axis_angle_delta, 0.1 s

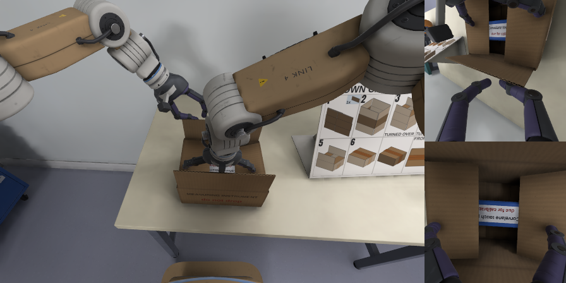R 392 -22 93, 26 2 -97, -4 -100 -3, 126, tips 0 -98 129, 0 95 133. L 512 40 189, 3 -57 -82, -5 82 -57, 13, tips 0 15 146, 0 -15 146. Base. Head 0 50. Camera 99 0 567, 64 0 -77, 0 -100 0

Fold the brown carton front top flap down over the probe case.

right position: -0.1 -0.1 -0.9; rotation: -0.99 0.15 0.02 1.7; thumb: 0.0 0.7 0.5; index: 0.0 -0.6 0.4
left position: -1.1 0.1 -0.2; rotation: -0.31 0.82 -0.48 0.3; gripper: 1.4; thumb: 0.0 0.0 0.0; index: 0.0 0.0 0.0
base: 0.0 0.0 0.0
